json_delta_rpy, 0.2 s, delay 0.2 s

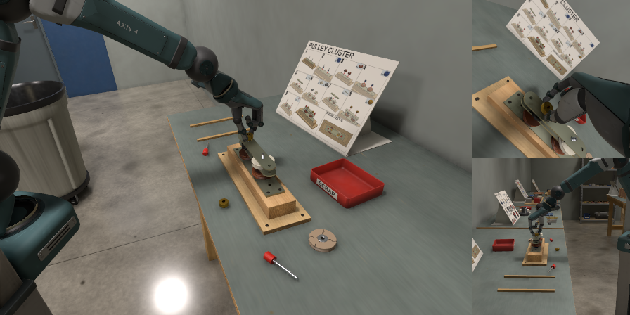R 411 -458 132, 0 0 -100, 59 -81 0, 5, tips 4 33 125, 25 60 126, 7 45 69. Base. Camera -323 -593 505, 84 20 -51, 19 -98 -7

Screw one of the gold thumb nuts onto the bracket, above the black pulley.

{"arm": {"grip": 0.00, "thumb": {"thumb_x": 1.4, "thumb_y": -0.1, "thumb_z": -1.1}, "index": {"index_x": -1.9, "index_y": 0.1, "index_z": 0.1}}}
